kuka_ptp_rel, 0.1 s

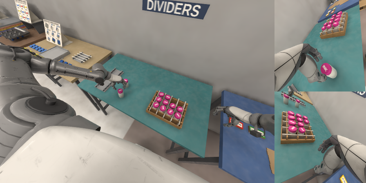R joints 77 88 -125 111 -20 0 102, 517 -362 173, 0 0 -100, 77 63 0, 55, tips 13 15 134, 26 86 136, 7 87 135, -11 43 71. L joints 39 85 -75 119 72 -20 -5, 507 369 121, 0 0 -100, -63 78 0, 55, tips 13 -15 134, 26 -87 135, 6 -86 135, -11 -43 71. Torso joints 905. Base. Camera 122 30 735, 54 24 -80, 41 -91 0

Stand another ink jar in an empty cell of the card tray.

R: PTP_REL {A1 0.05, A2 -0.01, A3 -0.05, A4 0.01, A5 0.00, A6 -0.01, A7 0.01}
R: GRIP(55.4)
L: PTP_REL {A1 -0.67, A2 -0.68, A3 -0.02, A4 -0.59, A5 -0.96, A6 0.34, A7 0.31}
